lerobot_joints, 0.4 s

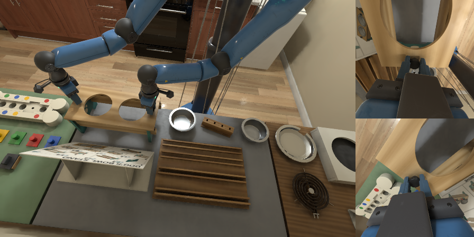R joints 30 43 49 0 -92 166, 596 -509 172, 0 1 -100, 27 96 0, 26. L joints -44 33 68 0 -101 -37, 476 -162 174, 0 0 -100, -99 -16 0, 26. Torso joints 845. Base. Camera 843 95 833, -49 -16 -86, -43 90 8
{"right_j1.pos": 29.6, "right_j2.pos": 43.5, "right_j3.pos": 48.6, "right_j4.pos": 0.2, "right_j5.pos": -92.4, "right_j6.pos": 166.3, "right_grip.pos": 28, "left_j1.pos": -43.6, "left_j2.pos": 33.0, "left_j3.pos": 67.7, "left_j4.pos": 0.1, "left_j5.pos": -100.7, "left_j6.pos": -37.1, "left_grip.pos": 28, "t1.pos": 844.6, "forward.pos": 0.0, "left.pos": 0.0, "turn_left.pos": 0.0}

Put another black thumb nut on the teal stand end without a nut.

{"right_j1.pos": 29.6, "right_j2.pos": 43.6, "right_j3.pos": 48.4, "right_j4.pos": 0.2, "right_j5.pos": -92.2, "right_j6.pos": 166.2, "right_grip.pos": 0, "left_j1.pos": -43.8, "left_j2.pos": 32.9, "left_j3.pos": 67.6, "left_j4.pos": -0.3, "left_j5.pos": -100.8, "left_j6.pos": -58.9, "left_grip.pos": 0, "t1.pos": 844.4, "forward.pos": 0.1, "left.pos": 0.0, "turn_left.pos": 0.0}
